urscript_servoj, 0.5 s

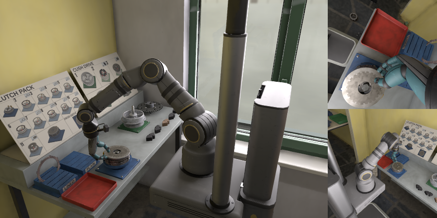R joints 17 44 37 92 -36 60 -34, 466 40 93, -27 -64 -72, 27 67 -69, 15, tips 13 26 104, 20 53 105, 6 53 105. Torso joints 569. Base. Camera -181 780 744, 40 -81 -42, -90 -43 -2
servoj([0.3017, 0.7677, 0.6521, 1.6134, -0.6257, 1.0474, -0.5951])
rq_move(208)
set_thumb([0.013, 0.026, 0.104])
set_index([0.020, 0.053, 0.105])
set_middle([0.006, 0.053, 0.105])
set_torso([0.569])
set_base([0.000, 0.000, 0.0000])

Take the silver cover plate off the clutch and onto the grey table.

servoj([0.2787, 0.7932, 0.6412, 1.5980, -0.6360, 1.0393, -0.5795])
rq_move(211)
set_thumb([0.012, 0.026, 0.104])
set_middle([0.005, 0.051, 0.104])
